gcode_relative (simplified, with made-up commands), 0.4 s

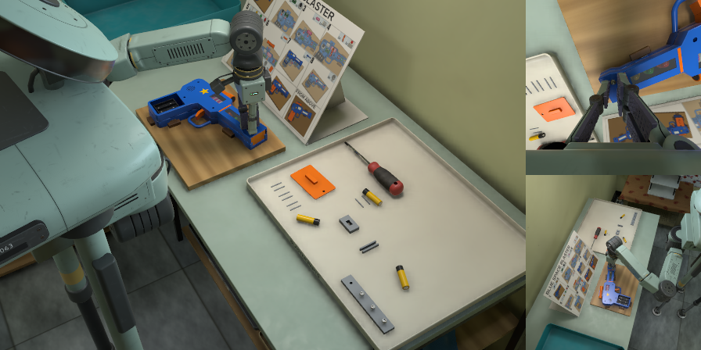R 601 151 76, 0 0 -100, 39 92 0, 12. Base. Camera -41 -734 1004, 43 56 -71, 78 -62 -3

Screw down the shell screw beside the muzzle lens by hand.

G91 G1 X0.3 Y3.8 Z0.6 A0.0 B0.0 C30.7 S22.9
